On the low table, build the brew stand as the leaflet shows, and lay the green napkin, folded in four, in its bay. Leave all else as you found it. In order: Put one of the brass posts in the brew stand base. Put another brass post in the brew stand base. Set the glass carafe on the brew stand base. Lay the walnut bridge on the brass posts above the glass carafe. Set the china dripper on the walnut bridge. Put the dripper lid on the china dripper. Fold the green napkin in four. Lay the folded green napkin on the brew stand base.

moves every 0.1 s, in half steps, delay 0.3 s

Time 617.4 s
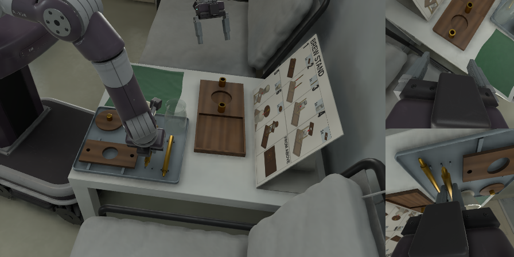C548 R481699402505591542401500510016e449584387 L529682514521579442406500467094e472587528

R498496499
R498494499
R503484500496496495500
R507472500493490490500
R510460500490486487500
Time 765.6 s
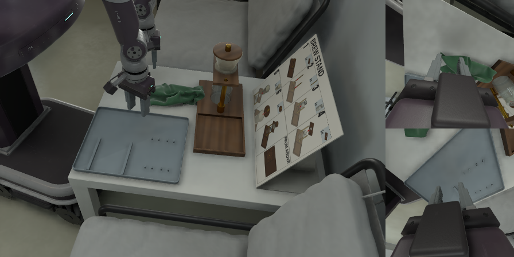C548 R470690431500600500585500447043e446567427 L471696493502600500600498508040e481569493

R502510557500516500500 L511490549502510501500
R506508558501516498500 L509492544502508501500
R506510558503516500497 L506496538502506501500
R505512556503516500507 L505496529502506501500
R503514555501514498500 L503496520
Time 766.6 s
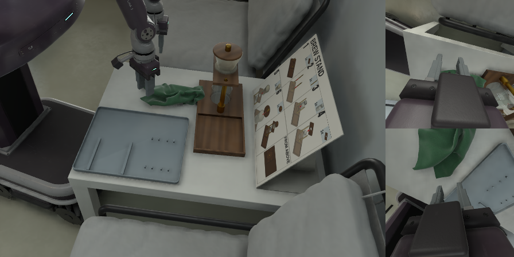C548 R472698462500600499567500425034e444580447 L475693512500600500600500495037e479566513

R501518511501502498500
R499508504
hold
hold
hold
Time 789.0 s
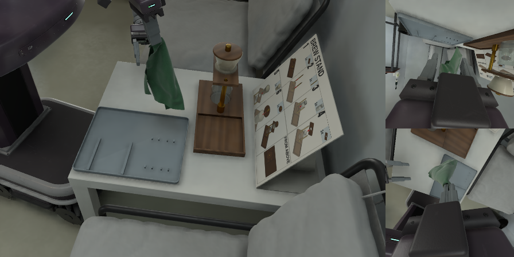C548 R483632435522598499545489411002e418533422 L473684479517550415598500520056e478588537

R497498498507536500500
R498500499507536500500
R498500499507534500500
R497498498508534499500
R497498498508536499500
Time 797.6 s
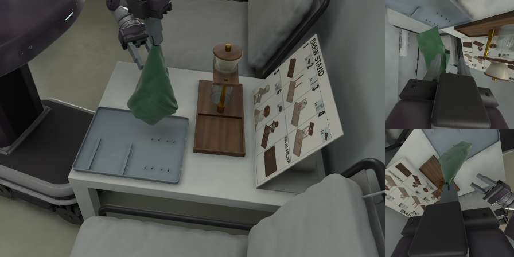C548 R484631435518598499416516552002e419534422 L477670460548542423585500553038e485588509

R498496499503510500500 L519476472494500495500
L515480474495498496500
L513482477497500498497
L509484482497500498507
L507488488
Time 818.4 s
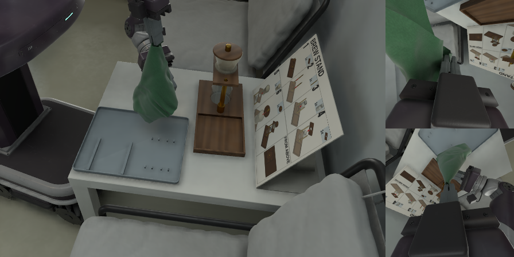C548 R484631435517598499422514561002e419534422 L495671433550534421585500553005e481584474

hold
hold
hold
hold
hold
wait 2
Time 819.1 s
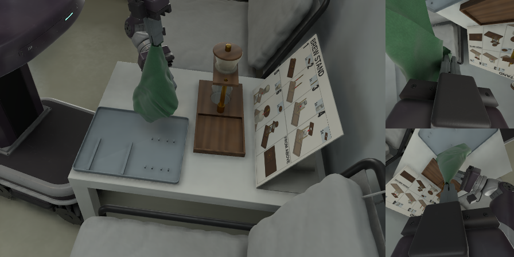C548 R484631435517598499422514561002e419534422 L495671433550534421585500553005e481584474

hold
hold
hold
hold
hold
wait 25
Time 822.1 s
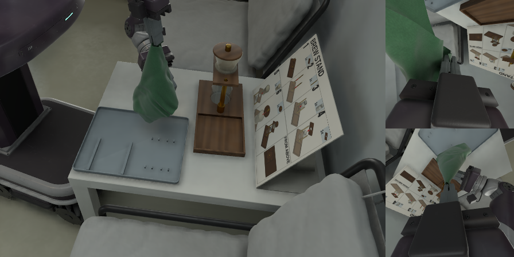C548 R484631435517598499422514561002e419534422 L495671433550534421585500553005e481584474

hold
hold
hold
hold
hold
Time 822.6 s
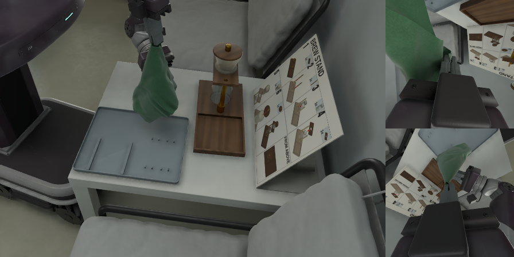C548 R484631435517598499422514561002e419534422 L495671433550534421585500553005e481584474

hold
hold
hold
hold
hold
hold
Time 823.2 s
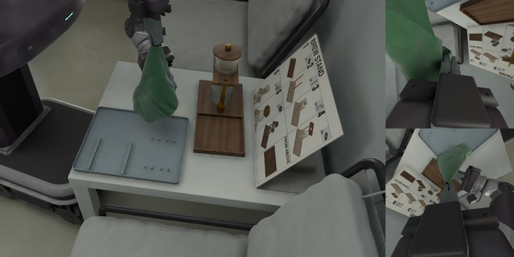C548 R484631435517598499422514561002e419534422 L495671433550534421585500553005e481584474

hold
hold
hold
hold
hold
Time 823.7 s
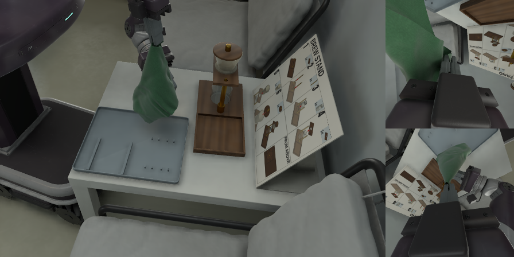C548 R484631435517598499422514561002e419534422 L495671433550534421585500553005e481584474

hold
hold
hold
hold
hold
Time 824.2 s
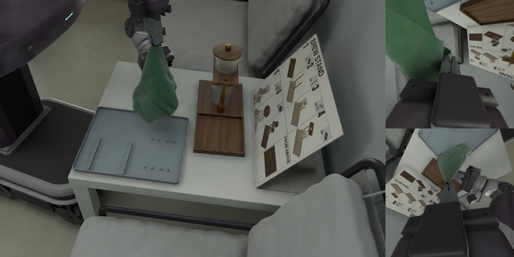C548 R484631435517598499422514561002e419534422 L495671433550534421585500553005e481584474

hold
hold
hold
hold
hold
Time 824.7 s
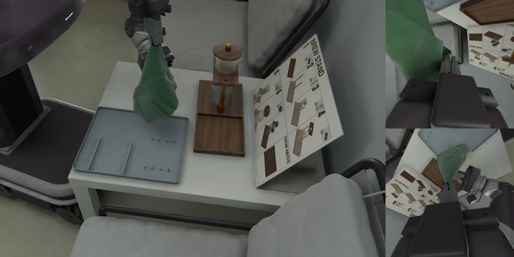C548 R484631435517598499422514561002e419534422 L495671433550534421585500553005e481584474

hold
hold
hold
hold
hold
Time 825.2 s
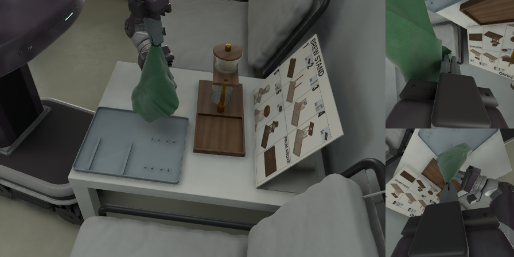C548 R484631435517598499422514561002e419534422 L495671433550534421585500553005e481584474

hold
hold
hold
hold
hold
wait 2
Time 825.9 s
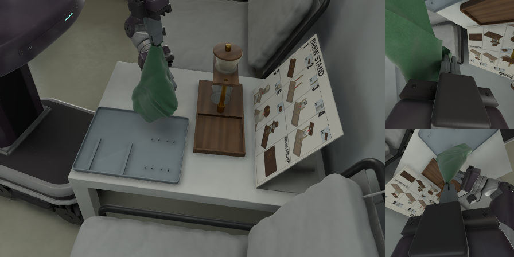C548 R484631435517598499422514561002e419534422 L495671433550534421585500553005e481584474

hold
hold
hold
hold
hold
hold
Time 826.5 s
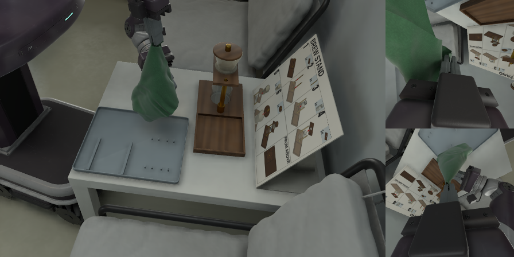C548 R484631435517598499422514561002e419534422 L495671433550534421585500553005e481584474

hold
hold
hold
hold
hold
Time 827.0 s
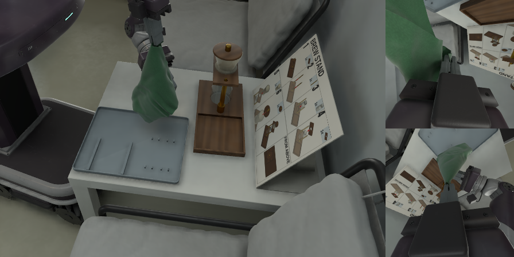C548 R484631435517598499422514561002e419534422 L495671433550534421585500553005e481584474

hold
hold
hold
hold
hold
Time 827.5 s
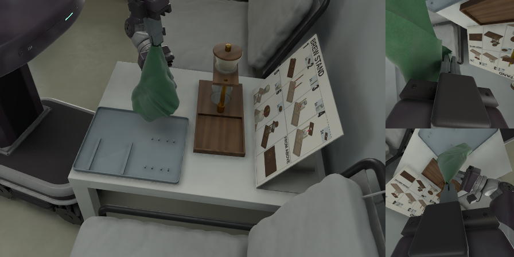C548 R484631435517598499422514561002e419534422 L495671433550534421585500553005e481584474

hold
hold
hold
hold
hold
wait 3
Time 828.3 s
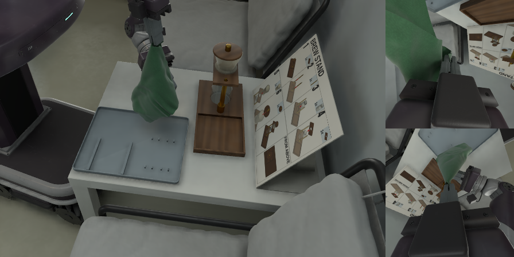C548 R484631435517598499422514561002e419534422 L495671433550534421585500553005e481584474

hold
hold
hold
hold
hold
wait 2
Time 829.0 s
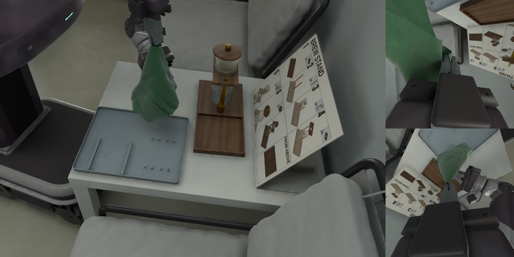C548 R484631435517598499422514561002e419534422 L495671433550534421585500553005e481584474

hold
hold
hold
hold
hold
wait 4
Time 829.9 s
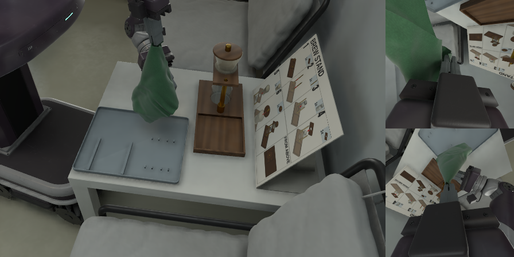C548 R484631435517598499422514561002e419534422 L495671433550534421585500553005e481584474

hold
hold
hold
hold
hold
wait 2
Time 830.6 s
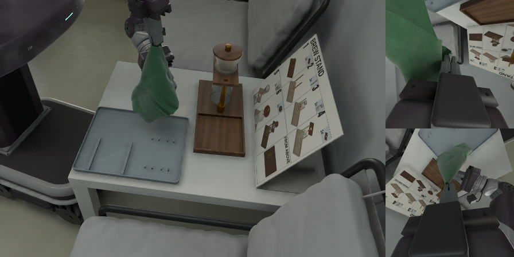C548 R484631435517598499422514561002e419534422 L495671433550534421585500553005e481584474

hold
hold
hold
hold
hold
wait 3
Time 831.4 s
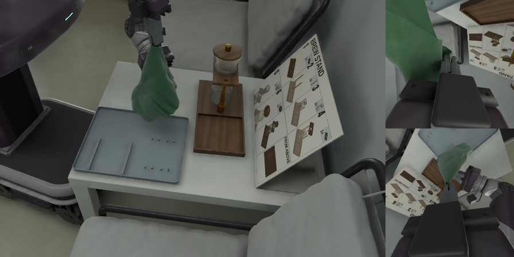C548 R484631435517598499422514561002e419534422 L495671433550534421585500553005e481584474

hold
hold
hold
hold
hold
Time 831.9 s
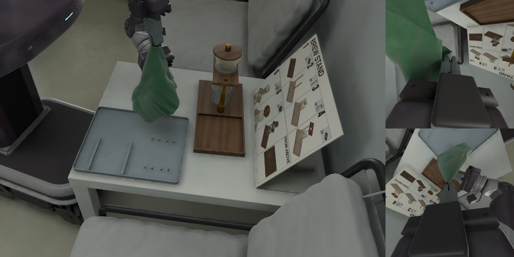C548 R484631435517598499422514561002e419534422 L495671433550534421585500553005e481584474

hold
hold
hold
hold
hold
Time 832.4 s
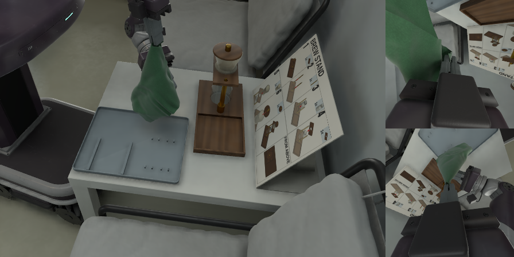C548 R484631435517598499422514561002e419534422 L495671433550534421585500553005e481584474

hold
hold
hold
hold
hold
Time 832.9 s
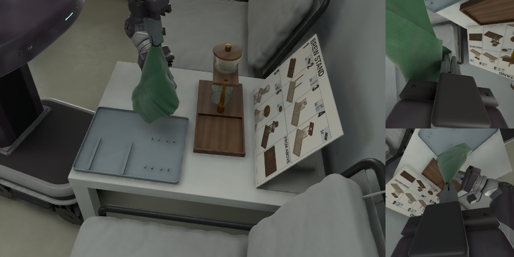C548 R484631435517598499422514561002e419534422 L495671433550534421585500553005e481584474

hold
hold
hold
hold
hold
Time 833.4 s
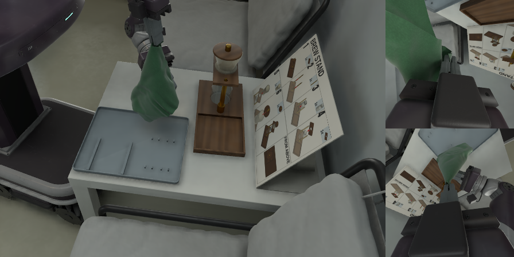C548 R484631435517598499422514561002e419534422 L495671433550534421585500553005e481584474

hold
hold
hold
hold
hold
hold
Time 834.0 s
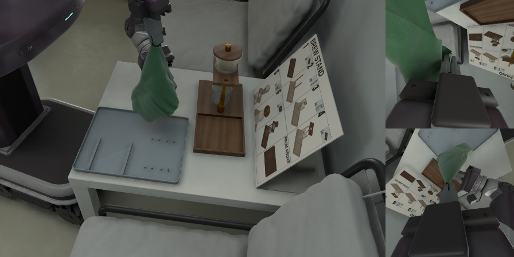C548 R484631435517598499422514561002e419534422 L495671433550534421585500553005e481584474

hold
hold
hold
hold
hold
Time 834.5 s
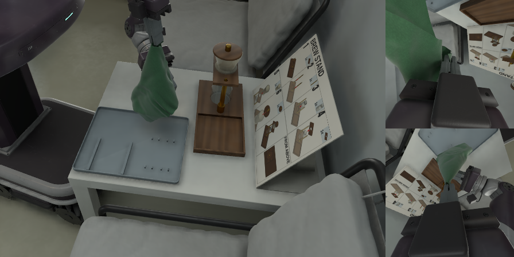C548 R484631435517598499422514561002e419534422 L495671433550534421585500553005e481584474

hold
hold
hold
hold
hold
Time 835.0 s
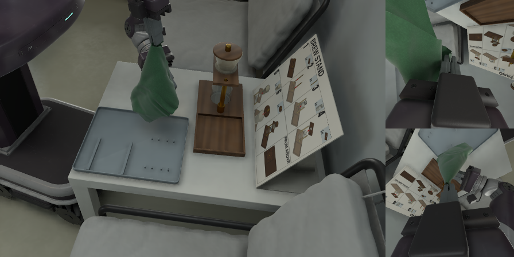C548 R484631435517598499422514561002e419534422 L495671433550534421585500553005e481584474

hold
hold
hold
hold
hold
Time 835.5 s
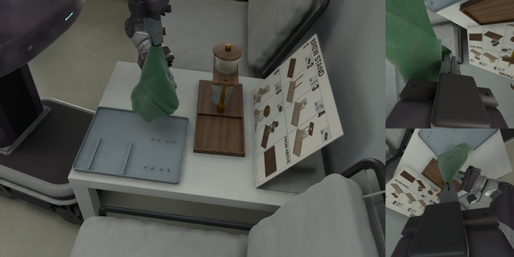C548 R484631435517598499422514561002e419534422 L495671433550534421585500553005e481584474

hold
hold
hold
hold
hold
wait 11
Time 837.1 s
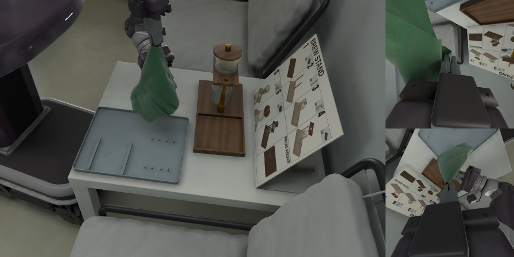C548 R484631435517598499422514561002e419534422 L495671433550534421585500553005e481584474

hold
hold
hold
hold
hold
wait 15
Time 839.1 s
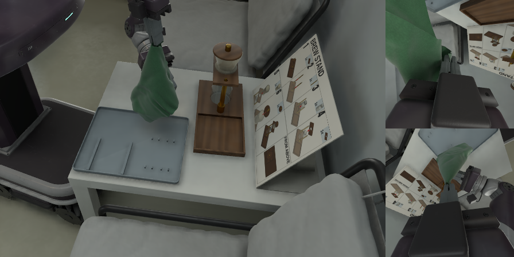C548 R484631435517598499422514561002e419534422 L495671433550534421585500553005e481584474

hold
hold
hold
hold
hold
